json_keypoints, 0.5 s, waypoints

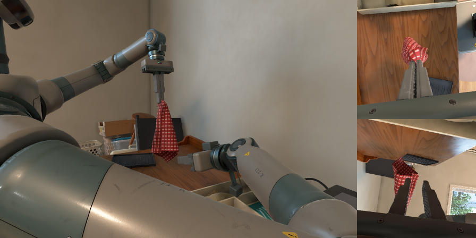R 520 -50 168, 0 94 -34, -100 0 0, 26. L 551 195 342, -1 -21 -98, -100 0 1, 2. Base. Camera 158 -584 423, 52 84 -18, 85 -52 2
{"right": {"points": [521.0, -162.4, 209.7, 543.6, -49.7, 168.3, 497.4, -49.8, 168.5]}, "left": {"points": [551.5, 220.2, 459.0, 539.5, 195.2, 341.7, 561.9, 195.2, 341.5]}, "base": [0.0, 0.0, 0.000]}

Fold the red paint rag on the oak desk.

{"right": {"points": [521.0, -162.3, 209.7, 543.6, -49.6, 168.4, 497.4, -49.7, 168.5]}, "left": {"points": [551.5, 220.1, 459.1, 540.7, 195.2, 341.7, 560.7, 195.2, 341.6]}}
